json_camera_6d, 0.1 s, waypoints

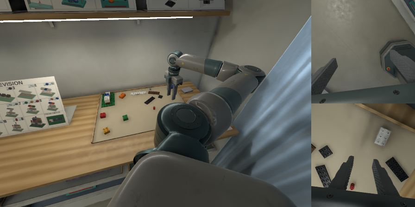R 108 -53 790, 0 75 66, 49 58 -65, 45. L -570 390 -212, 0 75 66, 30 -63 71, 128. Base. Head -72 41. Camera 578, 0 -75 -66
{"right": {"position": [0.108, -0.053, 0.790], "rotation": [0.871, -0.326, 0.369, 0.492, 0.577, -0.652], "gripper": 0.045}, "left": {"position": [-0.570, 0.390, -0.212], "rotation": [-0.953, -0.199, 0.227, 0.302, -0.631, 0.715], "gripper": 0.128}, "base": [0.000, 0.000, 0.000], "head": [-1.264, 0.721]}

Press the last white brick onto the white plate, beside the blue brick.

{"right": {"position": [0.181, -0.021, 0.805], "rotation": [0.953, -0.202, 0.228, 0.304, 0.631, -0.714], "gripper": 0.045}, "left": {"position": [-0.570, 0.390, -0.212], "rotation": [-0.953, -0.200, 0.227, 0.302, -0.631, 0.715], "gripper": 0.128}, "base": [0.000, 0.000, 0.000], "head": [-1.260, 0.720]}
